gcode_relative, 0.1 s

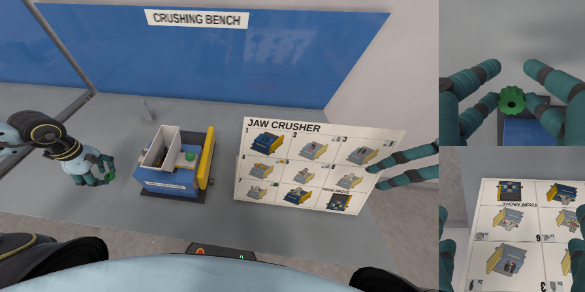R 283 -368 271, 0 0 -100, 0 100 0, 112, tips 19 -66 131, 19 66 131, -19 66 131, -19 -66 131. L 309 412 95, 0 0 -100, 100 0 0, 19, tips 19 18 131, 19 -17 131, -19 -19 132, -19 19 131. Camera 125 7 542, 60 5 -79, 9 -100 0

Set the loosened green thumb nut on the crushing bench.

T2 G91 G1 X-1.4 Y0.4 Z-13.4 A0.0 B0.0 C0.0 S19.3
